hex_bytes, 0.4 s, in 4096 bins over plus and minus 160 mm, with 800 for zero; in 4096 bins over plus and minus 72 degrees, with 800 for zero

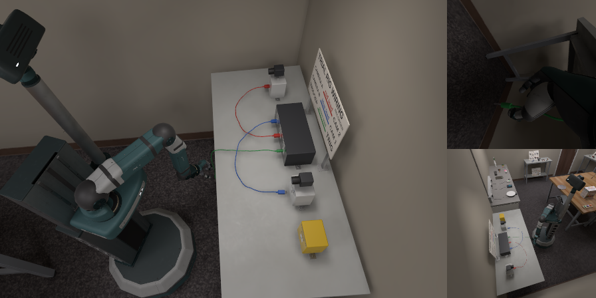R -170 1416 752, 52 85 -8, 18 -2 98, 28, tips 15 17 124, 15 76 125, 6 44 74. Base. Camera 2024, -5 84 54, 100 6 0

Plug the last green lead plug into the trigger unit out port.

7F47EF9548107F080BC5D8048408008007C9800800800800800800800
